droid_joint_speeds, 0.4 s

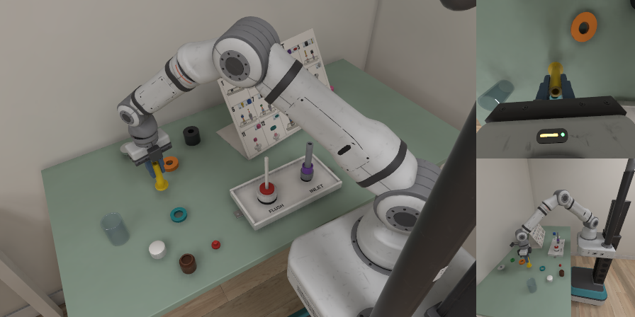R joints -38 49 80 0 51 26, 561 394 897, 0 0 -100, 22 -98 0, 20. Torso joints 520. Base. Camera -195 442 1627, 66 -27 -70, -43 -90 -7

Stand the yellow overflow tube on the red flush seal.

[0.10, -0.56, 0.67, 0.00, -0.11, -0.10, 1.00, 0.000, 0.000, 0.000, 0.000]
